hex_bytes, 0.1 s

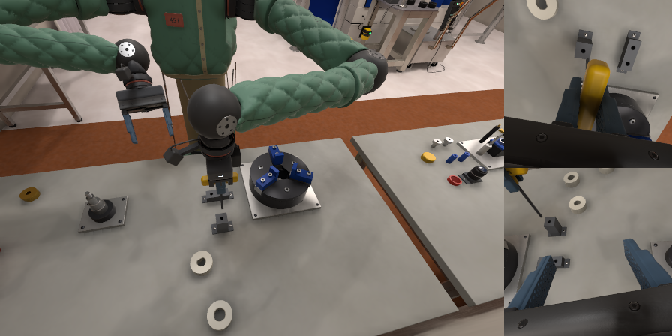R -236 419 455, 30 62 -72, -92 0 -38, 80. L -47 441 318, 0 100 2, -18 -1 98, 17. Camera 648, 5 76 65, 100 -6 0

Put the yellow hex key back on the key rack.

7FF8047FF7FF8008014548137F88568037EC7E9FFF
